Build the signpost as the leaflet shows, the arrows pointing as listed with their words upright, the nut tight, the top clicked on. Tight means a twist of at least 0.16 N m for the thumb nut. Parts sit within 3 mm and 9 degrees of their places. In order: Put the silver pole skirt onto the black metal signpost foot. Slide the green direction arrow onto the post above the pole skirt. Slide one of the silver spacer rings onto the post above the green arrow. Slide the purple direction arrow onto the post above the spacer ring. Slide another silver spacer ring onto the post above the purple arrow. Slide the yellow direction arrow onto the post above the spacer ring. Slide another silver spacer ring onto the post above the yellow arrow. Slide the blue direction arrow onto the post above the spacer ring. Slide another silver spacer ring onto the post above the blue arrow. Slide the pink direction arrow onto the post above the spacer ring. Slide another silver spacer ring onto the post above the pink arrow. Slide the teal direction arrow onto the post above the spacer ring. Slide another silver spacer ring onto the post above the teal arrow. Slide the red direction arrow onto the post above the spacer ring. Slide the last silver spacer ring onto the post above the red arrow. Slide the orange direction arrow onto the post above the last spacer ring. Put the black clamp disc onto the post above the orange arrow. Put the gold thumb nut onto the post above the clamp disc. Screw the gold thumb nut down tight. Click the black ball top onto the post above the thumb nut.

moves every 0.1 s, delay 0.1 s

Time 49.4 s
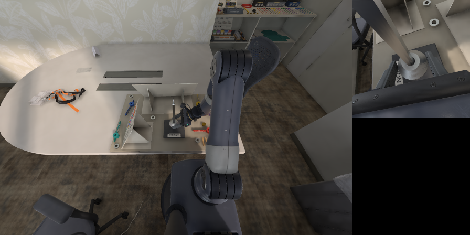C556 R496670349423564500500500600062e541552325 E500556

R500505499
R500504499
R500504499
R500505499
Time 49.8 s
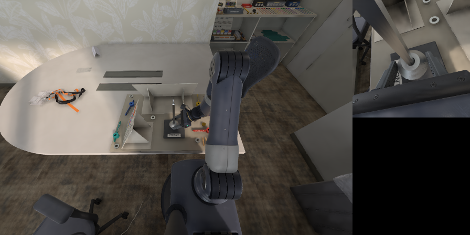C556 R496673349423564500500500600062e541554327 E500556

R500505499
R501505499
R501505499
R500505500
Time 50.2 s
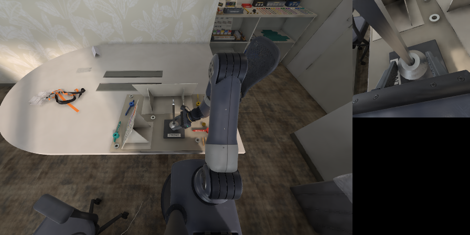C556 R496675349423564500500500600062e541556329 E500556

R500505500
R501504499
R501504499
R501505499
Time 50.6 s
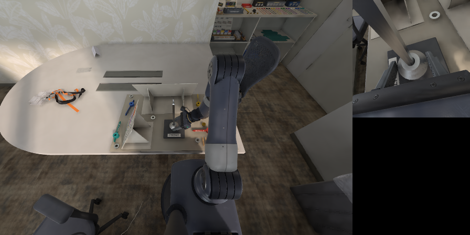C556 R497678349423564500500500600062e541558330 E500556

R500505500
R501505500
R501505499
R501505499
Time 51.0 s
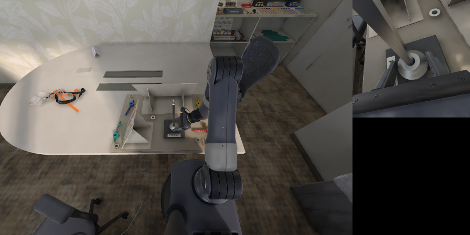C556 R497680350423564500500500600062e541560332 E500556

R500504499
R500504499
R501505500
R501505500
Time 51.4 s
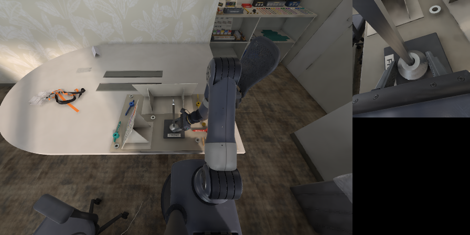C556 R496683349423564500500500600062e541563334 E500556

R501504500
R500502499
R500499499
hold
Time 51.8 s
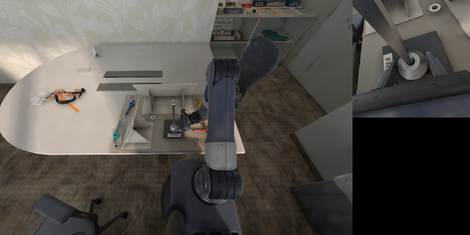C556 R497684350423564500500500600062e541563334 E500556

hold
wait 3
R501499499500500500518
hold
hold
